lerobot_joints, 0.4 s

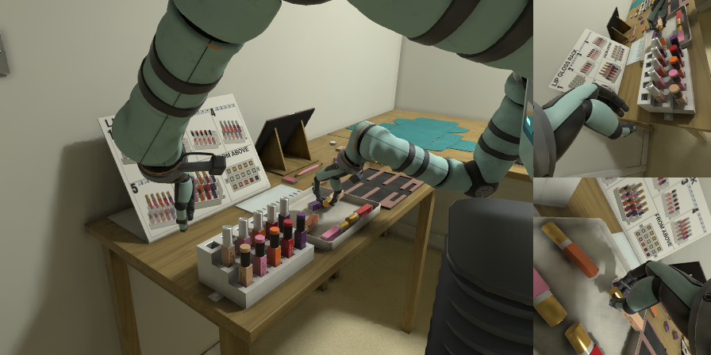R joints 13 20 -18 117 30 -109 64, 444 -233 44, -2 -17 -99, 99 -14 0, 13, tips 13 27 104, 17 52 105, 4 53 105. L joints 113 54 -135 83 -9 32 93, 567 194 173, 0 0 -100, -46 89 0, 21, tips 13 -22 104, 18 -56 105, 4 -56 105. Torso joints 265. Base. Camera 224 652 466, 37 -85 -37, -92 -40 0
{"right_j1.pos": 13.0, "right_j2.pos": 20.1, "right_j3.pos": -17.6, "right_j4.pos": 117.5, "right_j5.pos": 29.7, "right_j6.pos": -109.2, "right_j7.pos": 64.3, "right_grip.pos": 16, "right_thumb_x.pos": 12.5, "right_thumb_y.pos": 26.9, "right_thumb_z.pos": 104.4, "right_index_x.pos": 17.4, "right_index_y.pos": 52.0, "right_index_z.pos": 105.0, "right_middle_x.pos": 3.9, "right_middle_y.pos": 52.5, "right_middle_z.pos": 104.8, "left_j1.pos": 112.7, "left_j2.pos": 53.9, "left_j3.pos": -135.3, "left_j4.pos": 83.0, "left_j5.pos": -8.7, "left_j6.pos": 32.3, "left_j7.pos": 93.5, "left_grip.pos": 26, "left_thumb_x.pos": 12.8, "left_thumb_y.pos": -22.3, "left_thumb_z.pos": 104.3, "left_index_x.pos": 18.2, "left_index_y.pos": -56.4, "left_index_z.pos": 105.1, "left_middle_x.pos": 3.7, "left_middle_y.pos": -56.1, "left_middle_z.pos": 105.4, "t1.pos": 264.7, "forward.pos": 0.0, "left.pos": 0.0, "turn_left.pos": 0.0}

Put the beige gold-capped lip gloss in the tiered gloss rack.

{"right_j1.pos": 11.5, "right_j2.pos": 20.3, "right_j3.pos": -9.3, "right_j4.pos": 122.6, "right_j5.pos": 40.9, "right_j6.pos": -104.9, "right_j7.pos": 65.3, "right_grip.pos": 0, "right_thumb_x.pos": 13.6, "right_thumb_y.pos": 39.3, "right_thumb_z.pos": 100.3, "right_index_x.pos": 17.0, "right_index_y.pos": 44.0, "right_index_z.pos": 102.3, "right_middle_x.pos": 4.0, "right_middle_y.pos": 48.4, "right_middle_z.pos": 103.0, "left_j1.pos": 112.6, "left_j2.pos": 53.9, "left_j3.pos": -135.3, "left_j4.pos": 82.9, "left_j5.pos": -8.7, "left_j6.pos": 32.3, "left_j7.pos": 93.4, "left_grip.pos": 27, "left_thumb_x.pos": 13.0, "left_thumb_y.pos": -22.7, "left_thumb_z.pos": 104.5, "left_index_x.pos": 18.1, "left_index_y.pos": -56.5, "left_index_z.pos": 105.2, "left_middle_x.pos": 3.8, "left_middle_y.pos": -56.4, "left_middle_z.pos": 105.6, "t1.pos": 264.8, "forward.pos": 0.0, "left.pos": 0.0, "turn_left.pos": 0.0}
